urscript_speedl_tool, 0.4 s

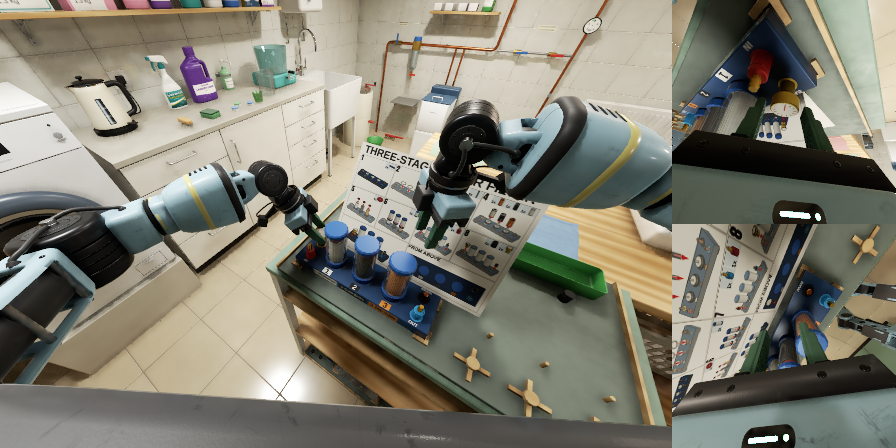R 185 338 311, 0 100 0, 9 0 -100, 41. L -42 450 418, 50 86 4, -9 0 100, 49. Base. Head 3 45. Camera 1393, 0 71 71, 100 0 0

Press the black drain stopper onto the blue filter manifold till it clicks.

speedl(in_tool([0.152, 0.127, 0.052, 0.00, 0.00, -0.47]), a=5) # right
rq_move(159) # right
speedl(in_tool([-0.019, -0.002, -0.047, -0.01, 0.49, 0.00]), a=5) # left
rq_move(140) # left
set_base([0.000, 0.000, 0.000])
set_head([0.00, 0.00])
